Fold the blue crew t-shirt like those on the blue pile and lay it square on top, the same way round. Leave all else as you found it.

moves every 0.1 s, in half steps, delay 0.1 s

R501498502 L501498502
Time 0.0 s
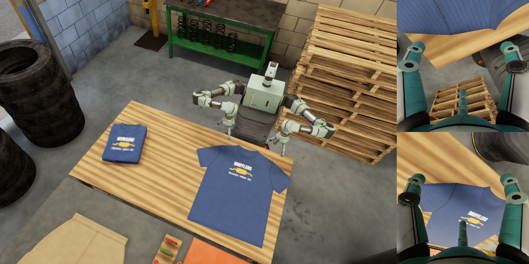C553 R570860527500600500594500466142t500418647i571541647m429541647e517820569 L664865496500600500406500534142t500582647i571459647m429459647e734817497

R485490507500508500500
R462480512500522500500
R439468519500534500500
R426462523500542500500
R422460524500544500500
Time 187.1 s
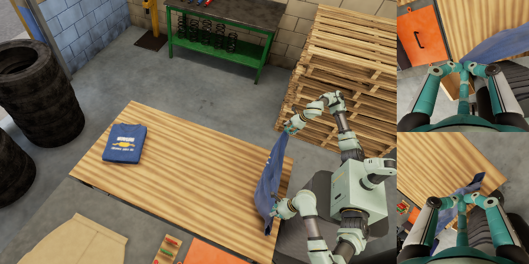C553 R655796478471595510592531476000t500493644i507506644m495501642e726760514 L608798347471595510514494599001t500510645i504494643m491499643e637758275

hold
hold
hold
hold
hold
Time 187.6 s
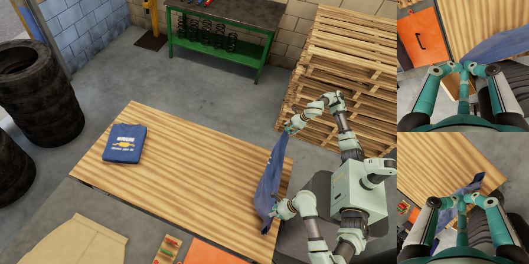C553 R655796479471595510592530476000t500493644i507506644m495501642e726760514 L607797347471595510515494599001t500510645i504494643m491499643e637758275

hold
L504496501
hold
hold
hold
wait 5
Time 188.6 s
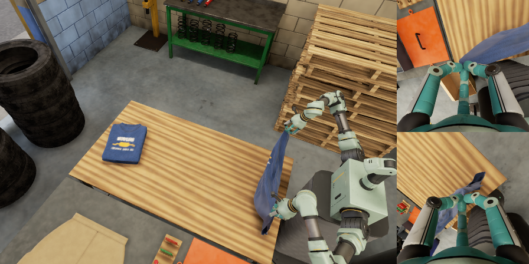C553 R655796479471595510592530476000t500493644i507506644m495501642e726760514 L608797347471595510515494599001t500510645i504494643m491499643e637758275

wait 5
R503480503501500504500 L503482495501500502500
R506464505 L501464491503502503500
R506452506502500506500 L500450487504502505500
R506446506504500505500 L500444485502502508500
R506446506504500507500 L498444486502502508500
R506444506 L496444487
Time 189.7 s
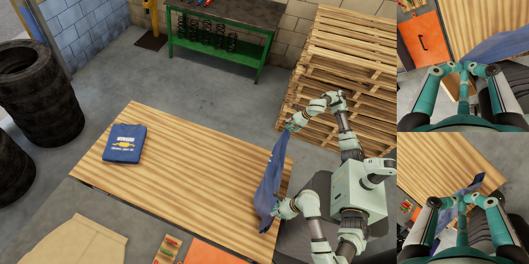C553 R656790480469594511591533476000t500493644i507506644m495501642e728757513 L607790346468594512516493598001t500510645i504494643m491499643e640755273

R506446506502500508500 L496444489502502506500
R506446506 L498444488502502506500
R506446506502500508500 L500444487502502508500
R506446506 L500444487502502508500
R506446505504502505500 L500444487502502508500
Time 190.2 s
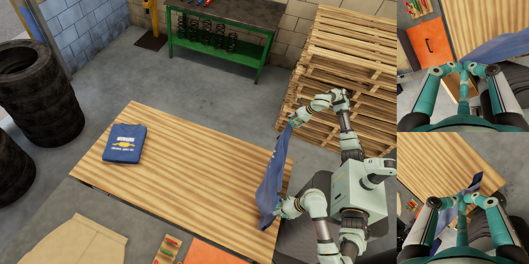C553 R656779481464593513590538477000t500493644i507506644m495501642e730753511 L606780344465593513518493598001t500510645i504494643m491499643e643751273

R506448505504502505500 L498446488
R503462503 L499460490501500504500
R503476503501500504500
hold
hold
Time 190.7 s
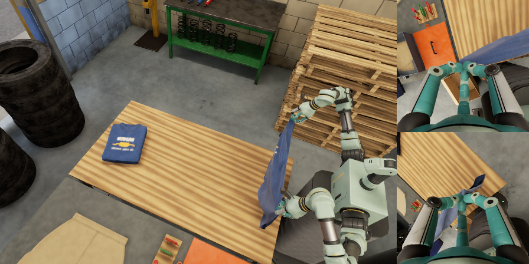C553 R656772482462591514589540477000t500493644i507506644m495501642e731750510 L605772342462591515518492598001t500509644i504494643m491499643e645749273

hold
hold
hold
hold
R504488499e499488498 L502488499e499492503
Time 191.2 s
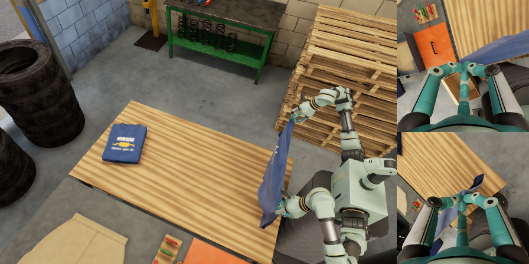C553 R656772482462591514588541477000t500493644i507506644m495501642e731750510 L605772342462591514518492598001t500509644i504494643m491499643e645749273

R504472499e499472498 L502472499e497476503
R502452499e499452496 L502452499e499456503
R502436499e497440497 L504436499e499442504
R504430499e497436497 L504430499e499436504
R504432499e495438497 L504432499e499438504
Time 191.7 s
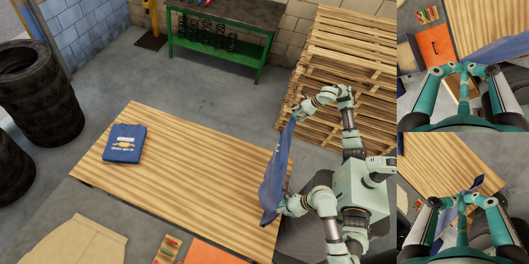C553 R656763483461591514588541477000t500493644i507506644m495501642e731741509 L605763342462591515518492598001t500509644i504494643m491499643e645741273

R504438499e496442499 L504438499e497442503
R502450499e496448501 L502450499e496448499
R502466499e497460505 L502466499e495462497
hold
hold
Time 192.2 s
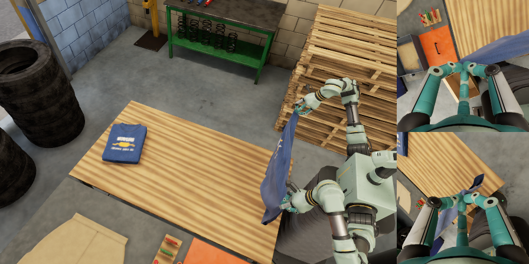C553 R656754482461591514588541477000t500493644i507506644m495501642e731732510 L605754342462591514518492598001t500509644i504494643m491499643e645731273

hold
hold
hold
hold
hold
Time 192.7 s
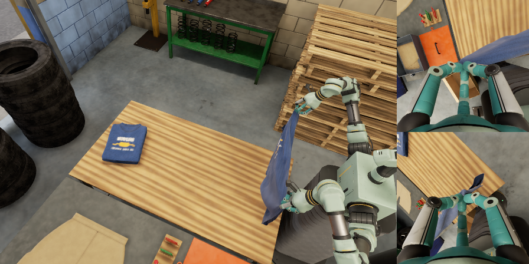C553 R656754483462591514588541477000t500493644i507506644m495501642e731732510 L605754342462591515518492598001t500509644i504494643m491499643e645731273

hold
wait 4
R505496503 L502496493
R506496506 L501496489
R508496512 L498496486
R508496512 L498498486
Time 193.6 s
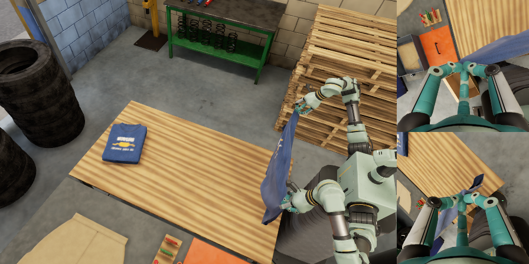C553 R657754483462591514588541477000t500493644i507506644m495501642e732732510 L605754341462591515518492598001t500509644i504494643m491499643e646731272

L498498488
R506498505
hold
hold
L504496499
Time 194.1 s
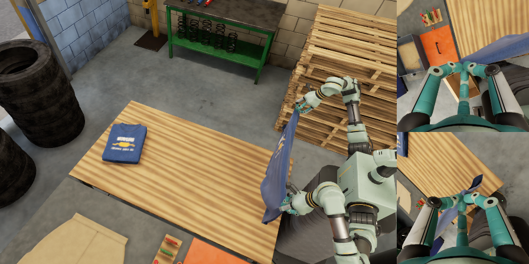C553 R657754485462591514588541477000t500493644i507506644m495501642e733732510 L605754340462591515518492598001t500509644i504494643m491499643e646732271

hold
hold
hold
hold
hold
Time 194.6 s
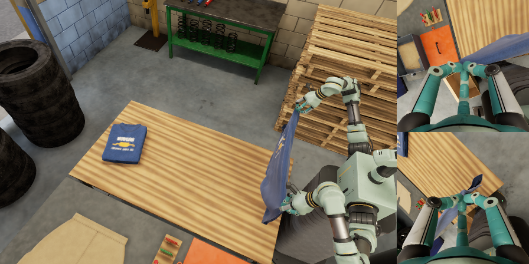C553 R657754485462591514588541477000t500493644i507506644m495501642e733732510 L605754340462591514518492598001t500509644i504494643m491499643e646732271

R502496499
hold
B500499500
B498494500
B496487500
B494478500
B492469500
B489461500
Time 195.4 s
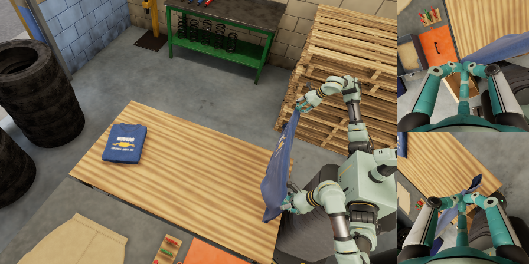C553 R662754491462591515589541477000t500493644i507506644m495501642e738733518 L609755345462591515518492598001t500509644i504494643m491499643e651732279

B487454500
B486448500
B485443500
B483440500
B482437501
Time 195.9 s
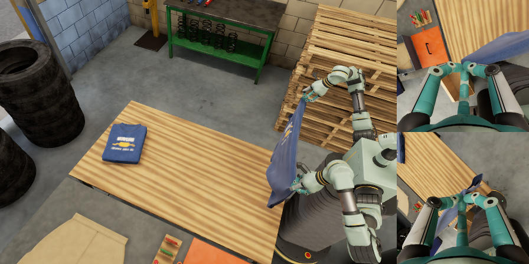C553 R679754516462591514588541477000t500493644i507506644m495501642e755732541 L627754370462591515518492598001t500509644i504494643m491499643e668732302

B482435501
B483435500
B483436500
B483437500
B483440500
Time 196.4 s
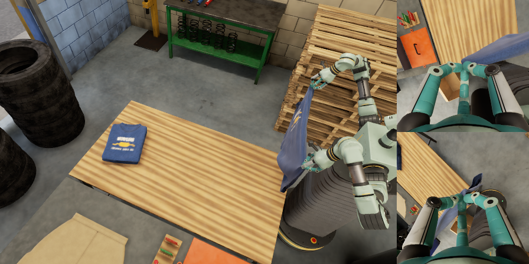C553 R698754542461591514588541477000t500493644i507506644m495501642e775732570 L646754397462591514518492598001t500509644i504494643m491499643e689732331

B485445500
B486451500
B488457500
B490464500
B492472500
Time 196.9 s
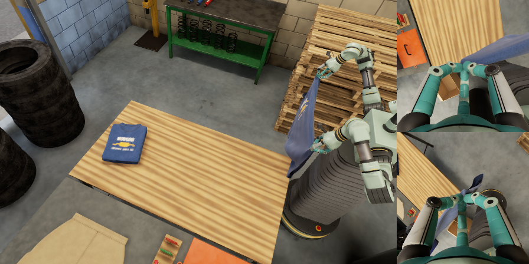C553 R714754565461591514588541477000t500493644i507506644m495501642e790732591 L662754420462591514518492598001t500509644i504494643m491499643e704732352

B495480500
B497489500
B499495501
B500496506
B500493512
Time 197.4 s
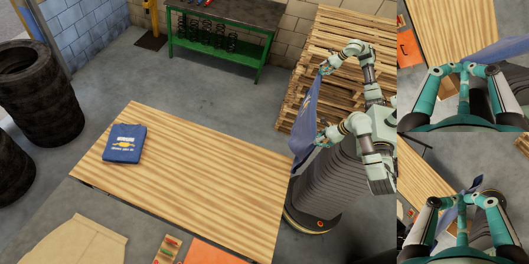C553 R718754570461591514589541478000t500493644i507506644m495501642e793732597 L666754425462591514517492598001t500509644i504494643m491499643e708732357

B500488519
B501483526
B501478534
B501474540
B501470546
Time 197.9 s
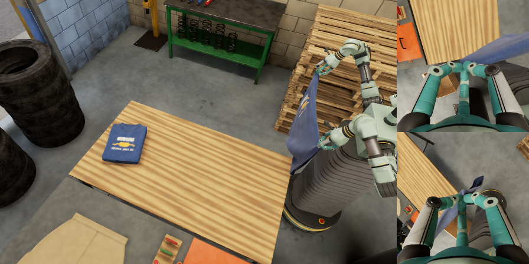C553 R711754571460591510590541486000t500493644i507506644m495501642e782732606 L673754422461591511509492599001t500509644i504494643m491499643e722732359

B501466552
B502462557
B503459562
B503456567
B503454572
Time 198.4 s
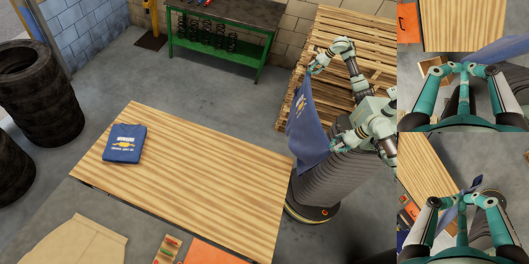C553 R695754571459591502591541505000t500493644i507506644m495501642e755732620 L688754416459591503488492599001t500509644i504494643m491499643e751732366

B503451575
B503449578
B504447581
B504445584
R501498502 Lt500477482i473521470m532509473 B504444585
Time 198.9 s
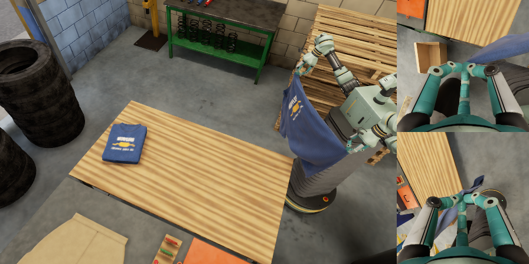C553 R673754565460591490586541531000t500493644i507506644m495501642e717732629 L711754416460591491460492592000t500501640i497493640m491508640e786732385

Lt500484488i482523477m530503477 B504444586
Lt500486490i484524479 B505444586
Lt500511509i519504510m495483509 B500512481
Lt500509509
Lt500505507
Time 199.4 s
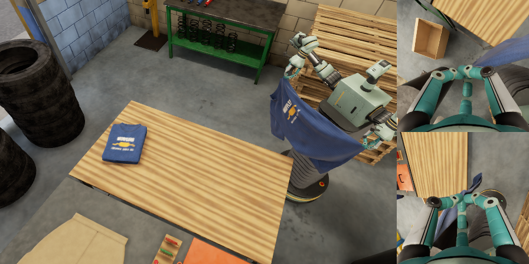C553 R654756564465592481579540547000t500492644i506506644m495500642e698731630 L723752425464591481442494581001t500499641i494490640m490509643e802733398

Lt500499501i507508502m510494498
Lt500482489i484515487m526510484
Lt500471479i469522471m536519469
Lt500468474i466524463m538521461
R475512554
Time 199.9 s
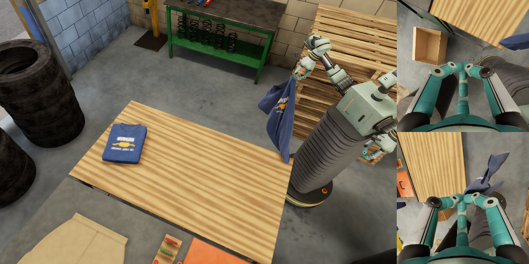C553 R668753555461591487581541542000t500492644i506506644m495501642e706734630 L723755412461591487449490586000t500503646i502494644m492497646e795730393

Li469524465
Lm538519462
R520488469503500501500 L519504467503500501500 B500502500
hold
hold
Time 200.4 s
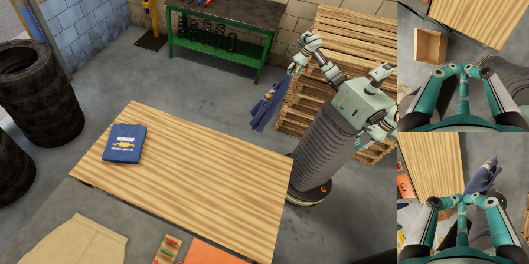C553 R665754561462591485582541541000t500493644i506506644m495501642e704732630 L720754417462591486449492586000t500503646i500493644m491499646e797732393

L495494518
hold
hold
L503498503
R510492491
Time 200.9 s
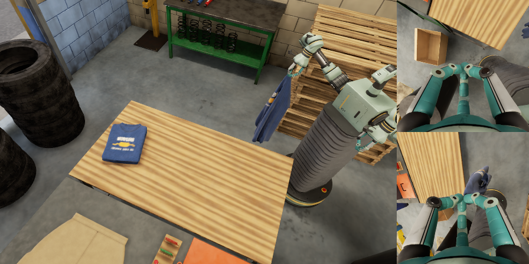C553 R663755564462591484582541540000t500493644i506506644m495501642e705733631 L719754420462591485450494586000t500503646i500493644m491499646e795731394

hold
hold
hold
hold
hold
